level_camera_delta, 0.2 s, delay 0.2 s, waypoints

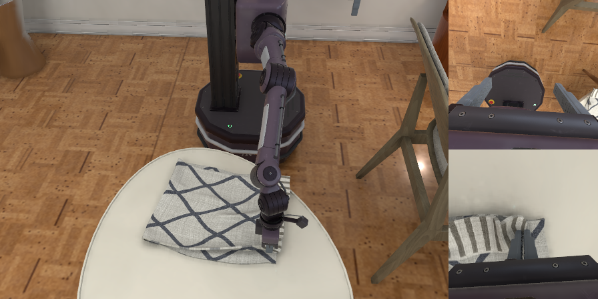R 99 1116 669, -1 100 -8, -14 -8 -99, 3. L 444 724 1433, 0 100 0, -11 0 -99, 110. Camera 1489, -2 71 70, 100 3 0

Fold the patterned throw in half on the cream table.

R498495488500501499498 L500500500500500500500
